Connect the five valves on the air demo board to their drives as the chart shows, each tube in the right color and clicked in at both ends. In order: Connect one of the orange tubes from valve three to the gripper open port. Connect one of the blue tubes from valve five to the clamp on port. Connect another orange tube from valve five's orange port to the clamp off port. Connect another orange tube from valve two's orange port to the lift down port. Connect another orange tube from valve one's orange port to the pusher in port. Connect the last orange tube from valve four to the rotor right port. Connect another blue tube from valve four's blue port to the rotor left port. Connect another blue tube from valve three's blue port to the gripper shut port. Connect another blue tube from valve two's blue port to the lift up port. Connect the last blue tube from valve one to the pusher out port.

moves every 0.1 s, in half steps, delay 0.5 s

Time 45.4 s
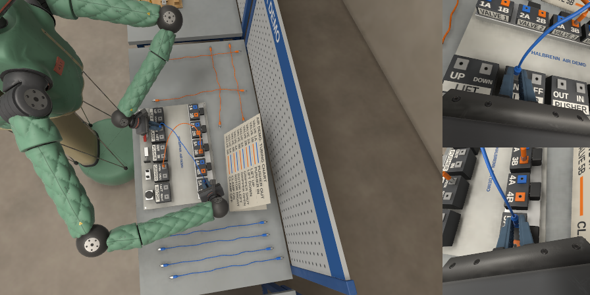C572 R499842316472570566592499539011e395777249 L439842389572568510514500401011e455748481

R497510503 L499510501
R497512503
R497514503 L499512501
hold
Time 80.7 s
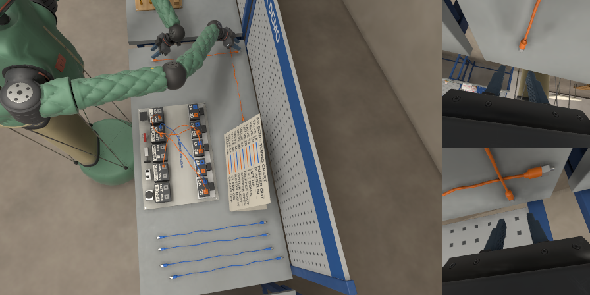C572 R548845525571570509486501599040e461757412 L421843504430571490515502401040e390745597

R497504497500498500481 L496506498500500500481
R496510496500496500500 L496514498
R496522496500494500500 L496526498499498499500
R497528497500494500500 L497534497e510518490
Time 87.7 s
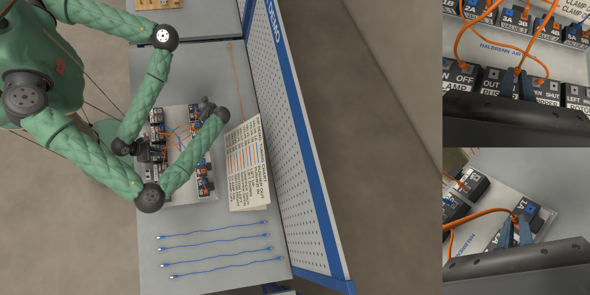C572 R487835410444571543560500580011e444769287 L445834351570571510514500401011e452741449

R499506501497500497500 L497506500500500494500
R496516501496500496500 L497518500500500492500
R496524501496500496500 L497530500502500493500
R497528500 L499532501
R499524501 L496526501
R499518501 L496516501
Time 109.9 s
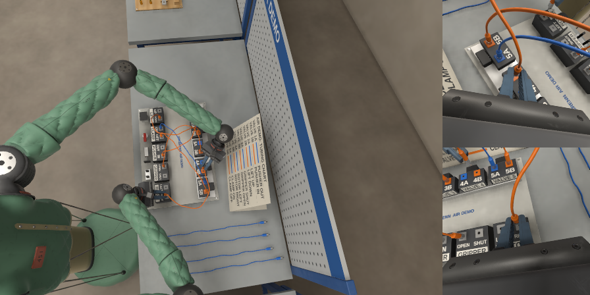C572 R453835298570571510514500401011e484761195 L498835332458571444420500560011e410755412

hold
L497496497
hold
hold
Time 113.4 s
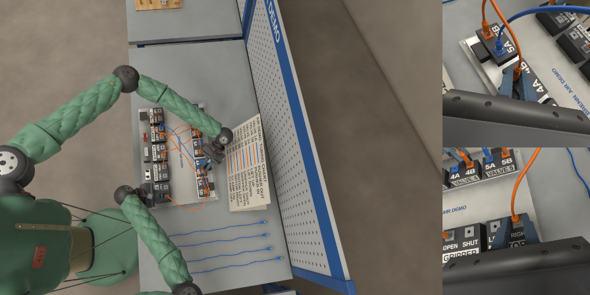C572 R453843299572569509513499401024e482767196 L498843332457570443420500560023e411761410

R448446491e501490516 L529444539
R430430487500500503500e499492520 L538426552501500499500
R425418485498500507500e505464528 L542414554506502497500
R438406484496500523500e518406522 L541402532520504486500
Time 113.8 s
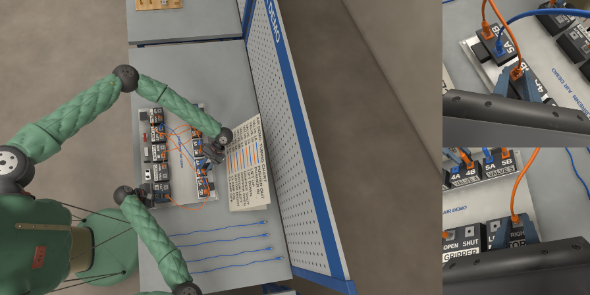C572 R452842298572569509513500401024e482767196 L498843332457570443420500560024e411760410

R460402480495500538500e527362494 L537400501532506475500
R480412470493502548500e528370449 L535410470539510469500
R491432459491502552500e520432407 L537428446539514469500
R502458446493500551500e512484379 L543452418539516469500
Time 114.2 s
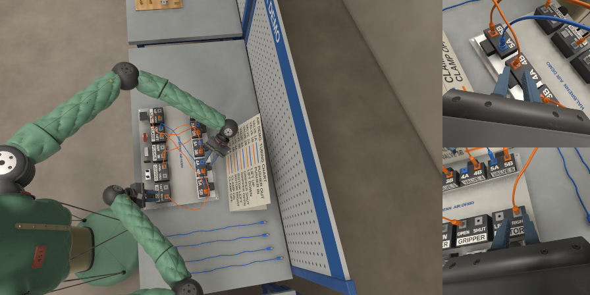C572 R442832297571570510514500401024e482765200 L504833340458571443420500560024e412756410

R510480435494500549516e506508363 L551472397536518469516
R516500427494500544500 L550492387531520471500
R519510427495500541500 L552500386528520471500e583486425
R516518427493500537500 L549510385525520471500e586486416
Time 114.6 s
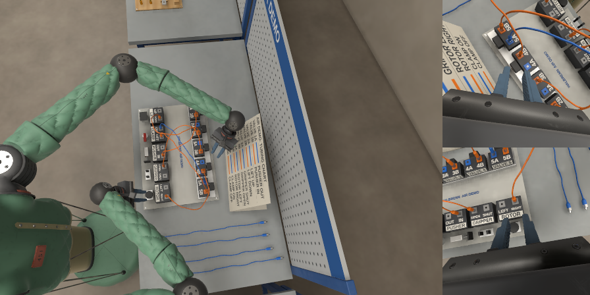C572 R433814293554584507514500401024e486743199 L512814342467585460423500563024e414743411

R518520428495500535500 L552510386523520472500
R518522426493500534500 L552514386521520472500
R521522426495500532500 L554516386518520472500
R521528423493500534500e466522394 L557524386519520471500e574508395
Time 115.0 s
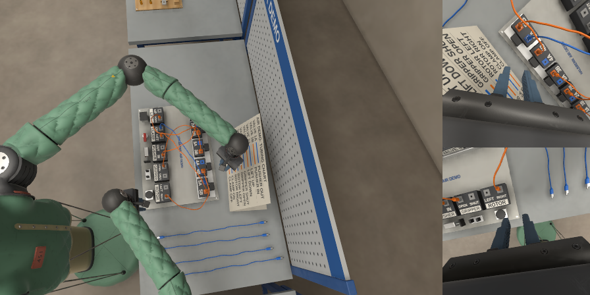C572 R434809281523597503514500401024e488741174 L522807324484598486431499572032e427735402

R522528424495500532500 L560526389518520472500e570510393
R522528424495500532500e462520410 L566528389516522471500e568512389
R522530424495500532500e461524418 L567534393515522469500e559524387
R523526426495500532500e461514427 L572532396514522468500e554524386
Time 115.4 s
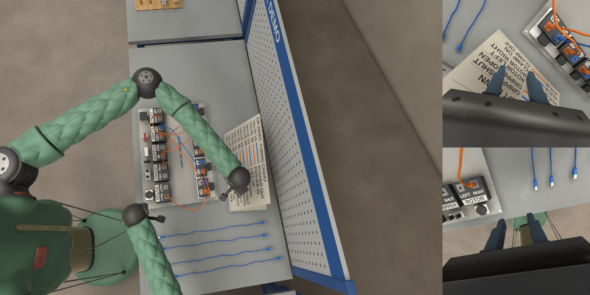C572 R438813267498600500514500401040e484747151 L533810301502600503442499581040e442732386

R519536424493500534500 L574542400512522469500e549538383
R523532426493500534500 L581542405511522468500
R522534430495498532500 L579544412511520468500
R520536434495498530500 L576548420509520469500
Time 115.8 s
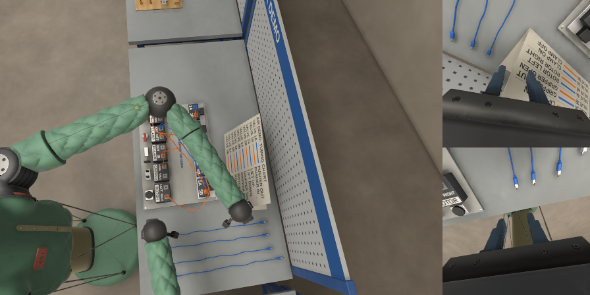C572 R443820251474597496514500401040e476752130 L545816277523597513454499589040e455733366

R517536440493500528500 L572548427508520471500
R514538454494500525500 L560550447505518473500
R510540464495500521500 L545550460502514476500
R504544477497500517500 L529550478502510482500e502552443
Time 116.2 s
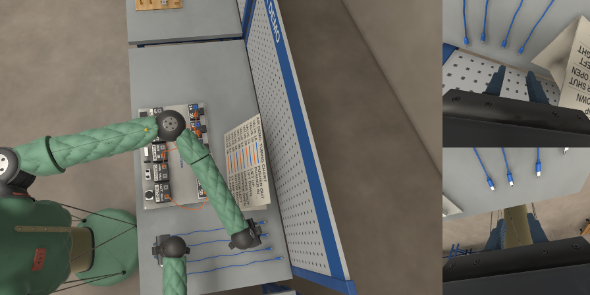C572 R448826235452588493514500401040e468755115 L561824256545588516468498595040e464736344

R500542489498500510500 L513546490502508487500e501544455
R497534497 L503534500
R500518500499498501500 L498522504
R499508501
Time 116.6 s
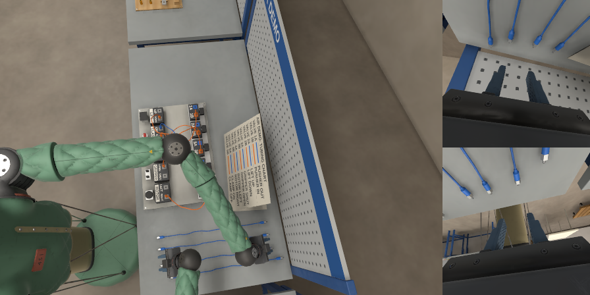C572 R452835221434574490515500401040e462761108 L577836239565575513482498598040e468747324

R497502503500500500500 L497502503
hold
hold
hold
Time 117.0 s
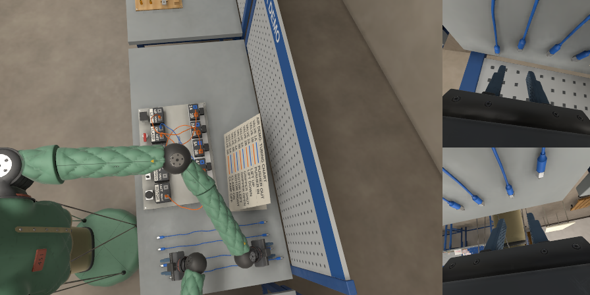C572 R453843219429570490515500401040e461764109 L580844236570570511486498599040e468751321

hold
hold
R497496506 L496496507
hold
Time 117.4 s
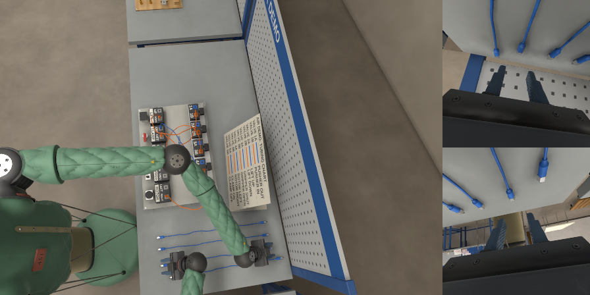C572 R453844219429569489515500401040e461765109 L580845236571570511487498599040e468752320

L497496506
hold
R499498501 L496498501
R499498501500500500481 L496498501500500500481
R499506501499500499500e505502509 L496504501
R496516501500502497500e504506510 L497514500
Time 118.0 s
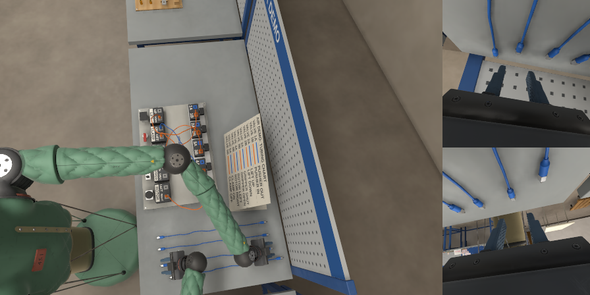C572 R453844219429569489515500401040e462765110 L580845237571570511486498599040e468752321

R496532501500502497500e501514510 L497528500497500500500
R497544500500502497500 L497536500
R499546501 L497538500
R497536503 L497532500
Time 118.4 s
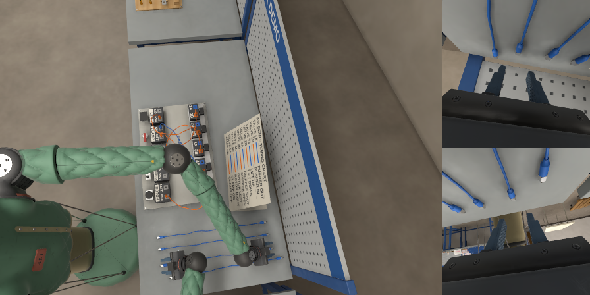C572 R453844219429569489515500401028e462765110 L580846237571570511486498599040e468752321

R497528503 L497522503
R499518501 L497512503
L496506501497500500500
hold
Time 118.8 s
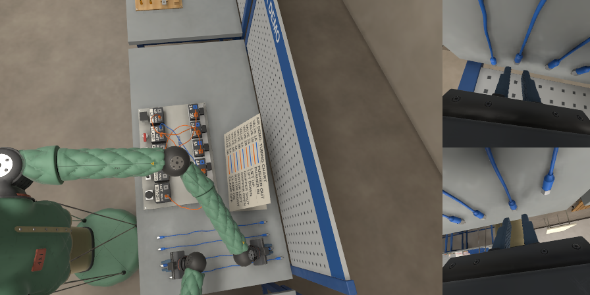C572 R453852219430571490514500401021e462767110 L580852237570570510486499599021e467756319

L497496503500500500500
R499498501500500500479 L497496503500500500479
hold
hold
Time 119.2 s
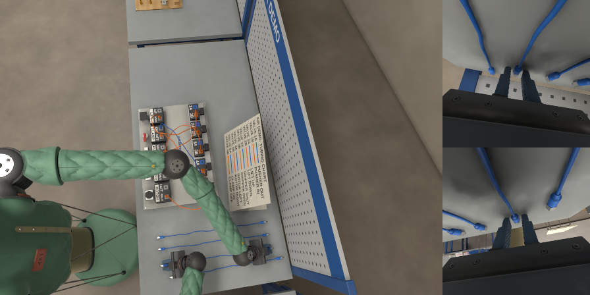C572 R453857219430571490514500401021e461771112 L580857237570570510486499599021e466760318

hold
hold
hold
hold
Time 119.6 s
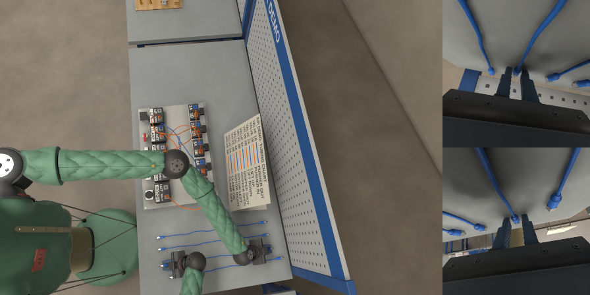C572 R453857219430571490514500401021e461771112 L580857237570570510486500599012e466760318

hold
R496484501 L497486500
R497470503500500497500 L496470501501500501500
R497448506500500494500 L493446507500498506500
R497432511500498489500e510466496 L485428514498494510500
R492416527503496480500e517456503 L471410530495488521500
R490412542504494472500e522454512 L452406548495486530500e501442545
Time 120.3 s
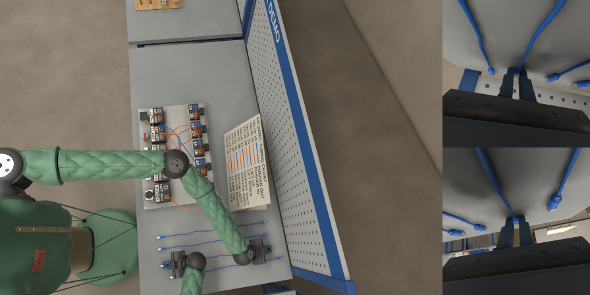C572 R453857219430571490514500401011e461771112 L580857237570570509486500599011e466761318

R490416556505494468500e528458523 L439406569492484535500e495442565
R488422566507494463500 L430412577490482536500
R488430572507494463500 L425420581489480538500
R488432572508494462500 L424424585489480538500
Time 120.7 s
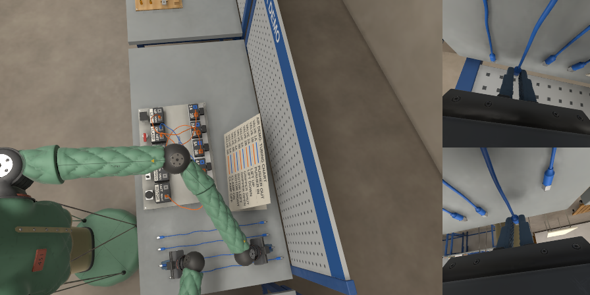C572 R453846221434575490515500401011e462766110 L578846238567574511484500599011e467755322

R488438572508494465500 L424430588486482538500e472474578
R488438575510494464500 L424432591485482539500
R488438580511494462500 L424432597483480538500
R485444580511494462500 L422442598483480538500
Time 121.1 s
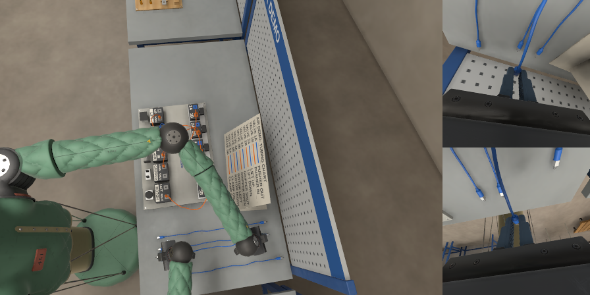C572 R451830232455589491519500402011e467757114 L566829252546588513472500596011e466741337

R485446583511494462500e537462589 L425446601480480538500e455500578
R485450583510494461500e535464596 L428450601479480536500e452504575
R485454586511492462500e531468600 L429454605479480536500e447510575
R483458587512492461500 L427460610476478536500e441518577
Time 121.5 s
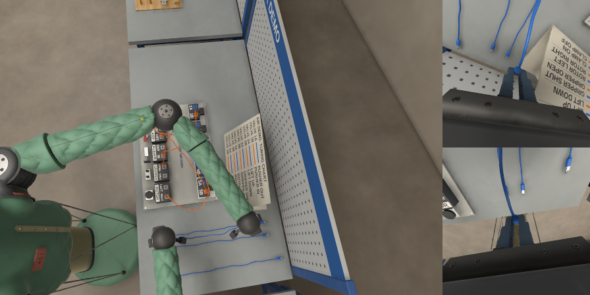C572 R449816249483598496523500403011e476747129 L550813272518598507458501591011e457732362

R483466587512492461500 L430470610475480535500e440520573
R483470587512494461500 L432478611475480535500
R482480589514494462500 L434488611474480533500
R483486587515494464500 L437496608474480530500e439534558
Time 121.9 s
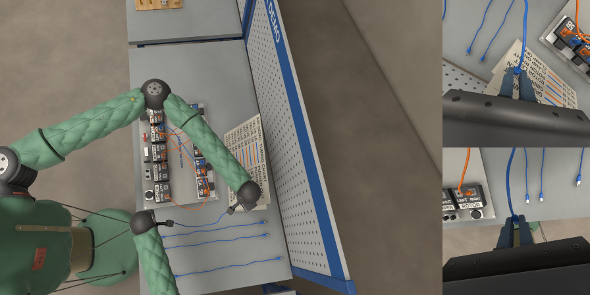C572 R447806266510599503528500404011e484740148 L536803293493600495446501584011e446731381

R482504586515492464500e501500609 L437514606472480529500e438536553
R483522582514492465500e494506610 L440528600474480528500
R485548569512494469500 L449554586475482523500
R487574556511496473500 L457578571480486519500
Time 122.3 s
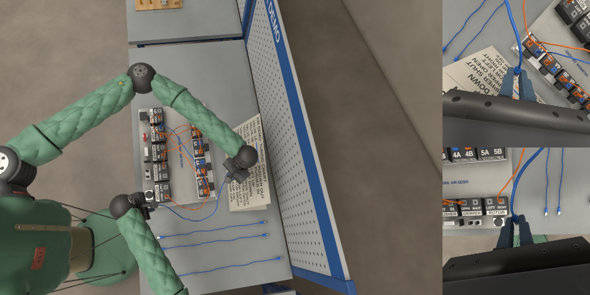C572 R444801285536593512532499405011e488735172 L522798316473593475435501576011e431735398

R496590537509496480500e487556553 L466596546485490514500e483558502
R506598521506496486500e488554531 L471600525490492510500e493554496
R520594509505498490500e491548511 L467594509494494505500e495550494
R527576505503498494500e494540497 L463574499496496501500e492542497
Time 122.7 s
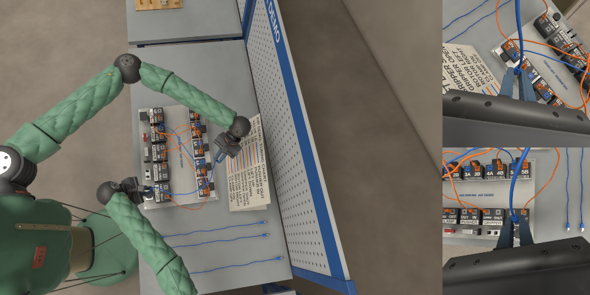C572 R441804301554581521536499407011e488735191 L512803335462581456425500567011e419740408

R534554504e498524489 L459552495497498500500
R534540504e499518484 L458538493
R528522504e500510486 L466520496
R521512502e500506489 L476510495
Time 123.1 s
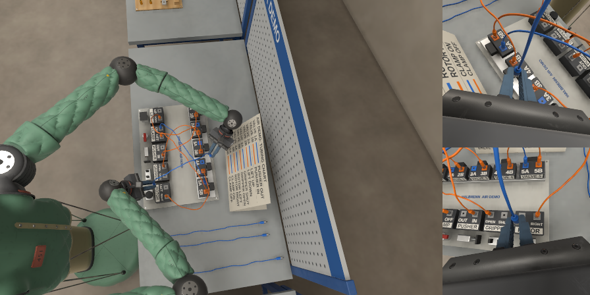C572 R442823309564572526538499408011e486745204 L505823344458572445421500561011e411750412

Re502500493
hold
L499496499
hold
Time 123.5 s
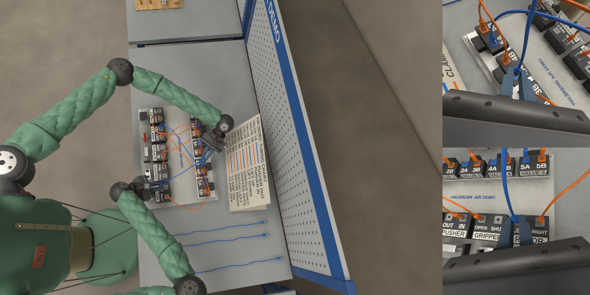C572 R449834310565571527539499408011e485751203 L498834344458571443420501560011e406755414

hold
hold
R499498496 L499496496
R499498493 L499496493
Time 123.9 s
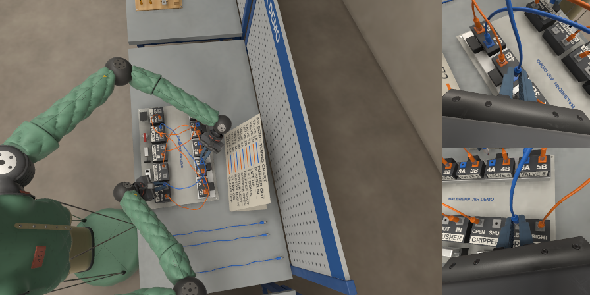C572 R451835310565571527539500408011e485751202 L496835344458571443420501560011e404756415

hold
hold
hold
hold
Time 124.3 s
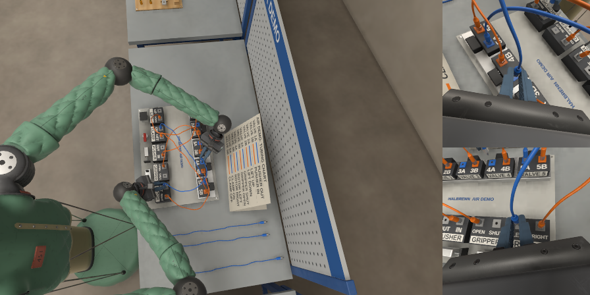C572 R451835310565571527539500408011e485751202 L496835344458571443420501560011e404756415

hold
hold
R497500497501500499500 L497498497
R499508499502500496500 L499508499499500501500
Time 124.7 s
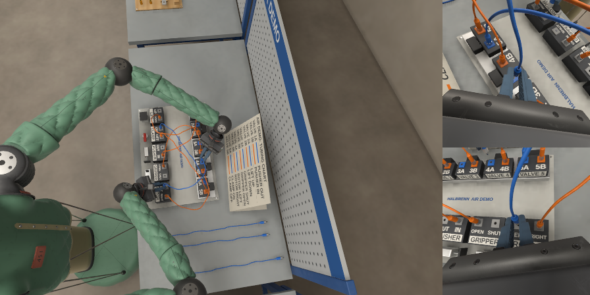C572 R451835310565571527539500408011e485751201 L496835343458571443420501560011e405756415

R499516499503500494500 L499518499
R500520500503500494500 L499526499
R499520499 L500526497501500501500
R497516497 L500522497
R497510497 L497516497
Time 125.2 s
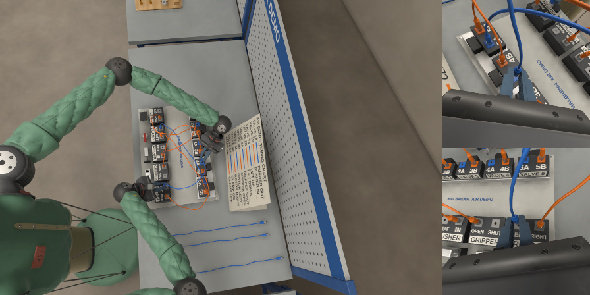C572 R451835310565570528539500408011e485751201 L496835343458571443420501560011e404756415

R497506497 L497514497
R499508499 L497512497
R499510499 L497510497501500499500
R500510497 L497512497
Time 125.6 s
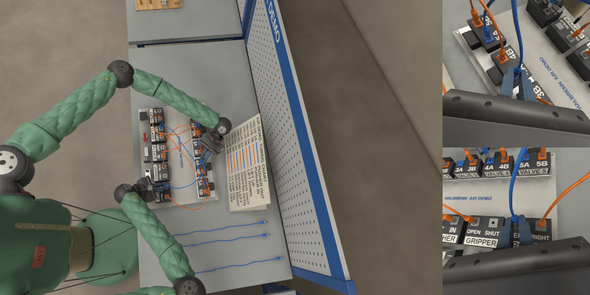C572 R451840310567568528539500408011e484755202 L496841343457570443420500560011e405759414

R500510497 L497514497
R500510497 L497514497
R500512497 L497510497
R500512497 L497510497
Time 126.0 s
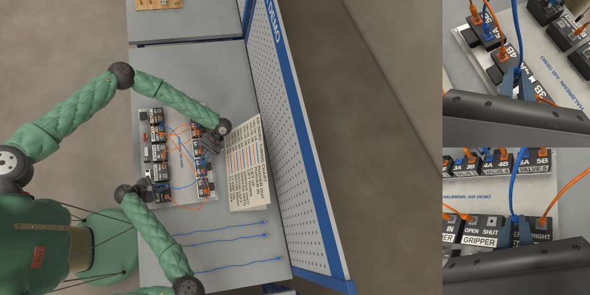C572 R451841310568568529539500408011e484756202 L496842343457570443420500560011e406760413

R500512497 L497512497
R500508497 L497514497
hold
hold
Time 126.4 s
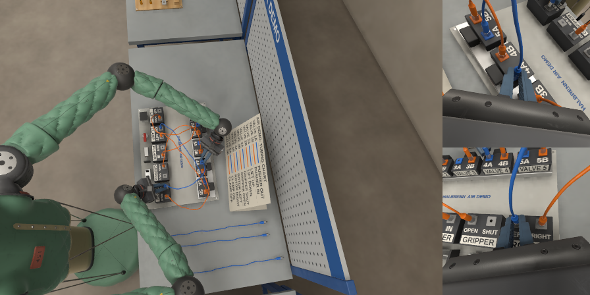C572 R451842310568567529539500408011e484757202 L496843343457570443420500560011e407761412

hold
hold
hold
hold
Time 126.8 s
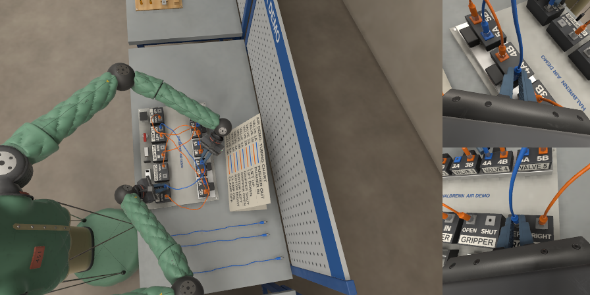C572 R451843310568567529539500408011e484758202 L496843343456569442420500560011e407761412

R500502497 L497504497
R500498497 L497496497
R500496497 L497494497
R500496497500500500513 L497494497501500499513
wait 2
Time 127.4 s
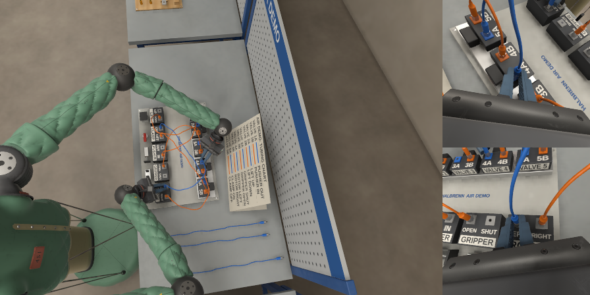C572 R451843310568567529539500408011e484758202 L496843343456569442420500560011e407761412

hold
R494496497
R487490495 L503488506
R479480492 L510478513
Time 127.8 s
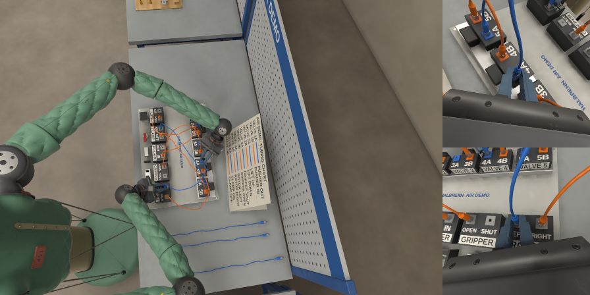C572 R451843310567568529539500408023e484758202 L496843343456570443420500560024e406761413

R465464483e501488504 L520462527
R451448477e503482506 L529446539
R436430470500500503500e503478506 L537426551501500499500
R427416467497502506500e504478504 L544414552506500495500
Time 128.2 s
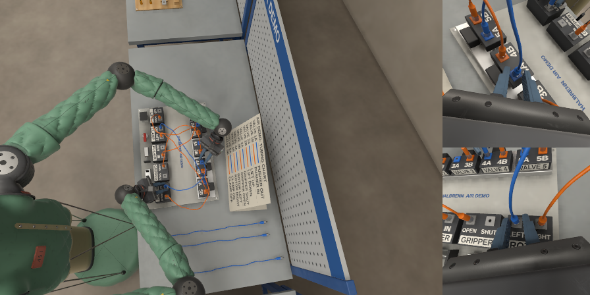C572 R451843310567568529539500408024e484758202 L496843343457570443420500560024e406761413

R439404470489502521500e509472483 L543400534519504485500
R460404475485502536500e511462462 L535398502533508477500
R478414471482504545500 L532408467541510470500
R488432464480504546500 L534426440539512469500e534446484
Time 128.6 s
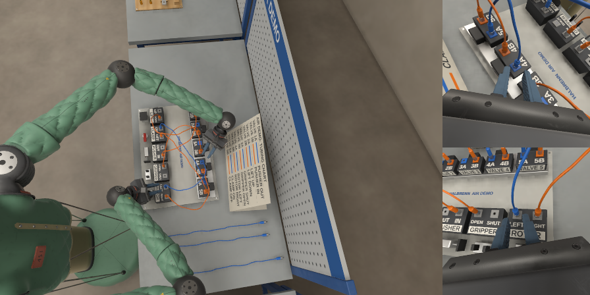C572 R443835307567568529539500408024e484756202 L501835350457570443420500560024e407758413

R499458455482506548500 L538450415536516469500e553458469
R507480446483506546516 L541468398535518470516e568470455
R512498440485506542500 L542486384532520470500e577484444
R513508438486506538500 L542496381528520471500e577492439
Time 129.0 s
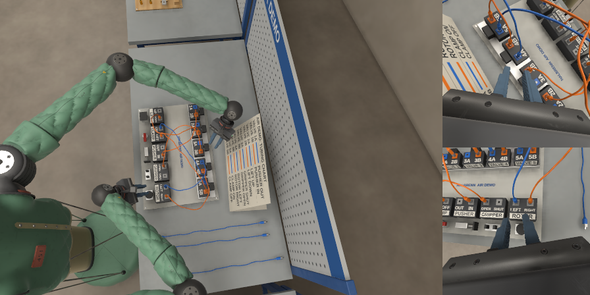C572 R433816301554581523538500408024e486750200 L509815355464583456422500563024e408747414

R512516440488508534500 L540504380523520472500e581494432
R513520441488508531500 L539508384522518474500e581496426
R513524438489506532500 L542510381521520472500e580506422
R517518437489506532500 L546510383519520474500e579502415
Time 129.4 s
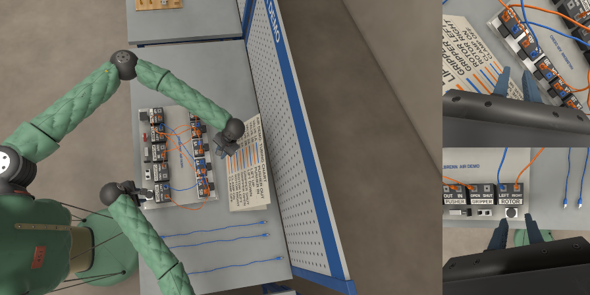C572 R433809292526596510535500406040e487747185 L517807338481597482430499571024e416737410

R516528433489506532500 L549520380518520472500e581510405
R518526434489508532500 L555522380518520472500e578510402
R518532434492508532500 L559528387516522471500e571518400
R518532434491508534500 L564532393515522469500e565524400
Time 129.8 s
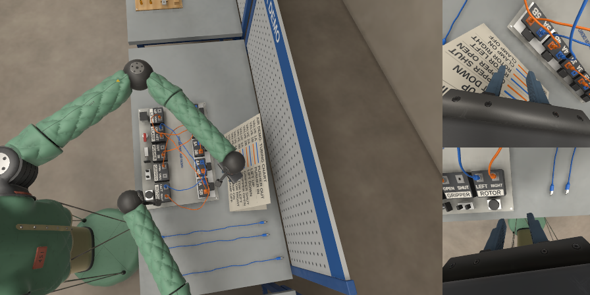C572 R436813280503600501530500405040e486752168 L526808314499600501440499580040e431734398

R522526433492506532500 L571530397514522468500e561522396
R518536431491506534500 L576542403515522466500e555532396
R520532434493508534500 L585544412512524466500e548540397
R519538435492508535500 L589554422509524466500e541550401
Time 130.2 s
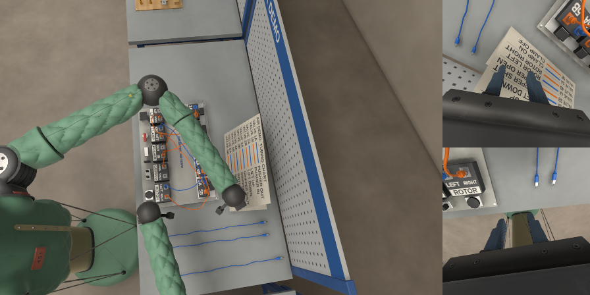C572 R439819266480598495525500403040e482756150 L537813289519598512452499588040e445734381

R517536440492506532500 L590554438508522468500e532552409
R514538448493506528500 L582556453507520469500e525554419
R511538459495506524500 L569556468505518473500
R508540471495504521500 L552556479504516477500
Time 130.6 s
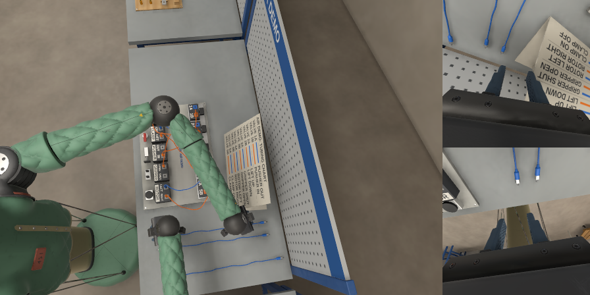C572 R444825253457590491521500402040e476762135 L552820269542589517466498594040e457737362

R503542483497502517500 L533550491503512483500
R502542493498502510500 L514546498502506487500
R499532499498502504500 L504534504
R496520501499500501500 L498524504
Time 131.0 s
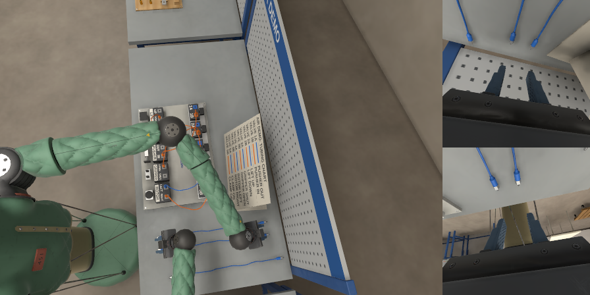C572 R447833240437577490515500401040e469768124 L570832255562578513481498598040e463744345

R496510501 L498506504499502499500
hold
L497498503500500500500
R499496501
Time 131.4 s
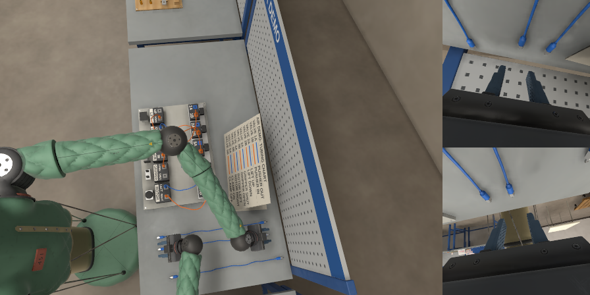C572 R449842237429570491513500401040e466773122 L576843252570570510487498599040e464753339

hold
hold
R498498504
L497498506
